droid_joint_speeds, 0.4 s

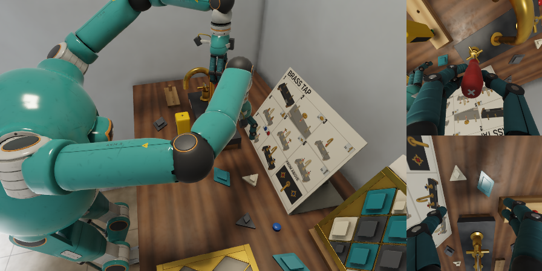R joints 109 44 -68 79 94 -97 -121, 557 -78 151, 0 0 -100, -100 -1 0, 104, tips 0 -61 146, 12 60 147, -12 60 147. L joints 141 47 -103 71 -54 90 105, 553 90 278, 0 0 -100, 54 84 0, 18, tips 0 17 145, 12 -19 147, -12 -15 146. Torso joints 426. Base. Camera 342 -656 692, 15 74 -65, 98 -21 -2

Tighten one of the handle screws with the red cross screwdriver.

[0.00, 0.00, 0.00, 0.00, 0.00, 0.00, 0.00, 0.18, 0.000, 0.000, 0.000, 0.000, 0.000, 0.000, 0.000, 0.000, 0.000, -0.01, 0.00, 0.00, 0.01, 0.00, -0.01, 0.00, 0.98, 0.000, 0.000, 0.000, 0.000, 0.000, 0.000, 0.000, 0.000, 0.000, 0.000, 0.000, 0.000, 0.000]
